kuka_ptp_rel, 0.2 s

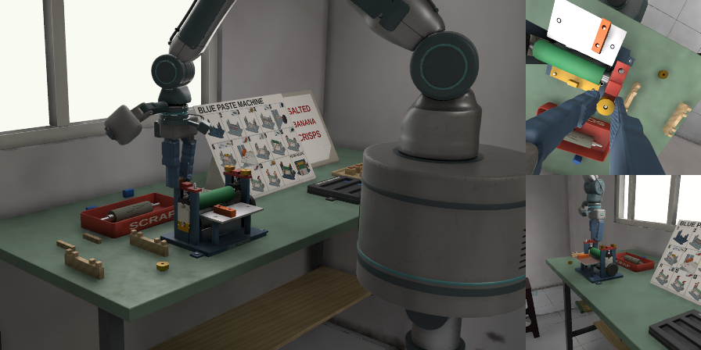R joints -19 47 99 0 34 15, 568 181 151, 0 0 -100, -6 100 0, 23. Torso joints 293. Camera -431 1232 533, 57 -79 -24, -81 -59 2

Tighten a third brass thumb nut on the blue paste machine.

PTP_REL {A1 -0.08, A2 -0.08, A3 0.18, A4 -0.28, A5 -0.23, A6 0.51}
GRIP(15.0)
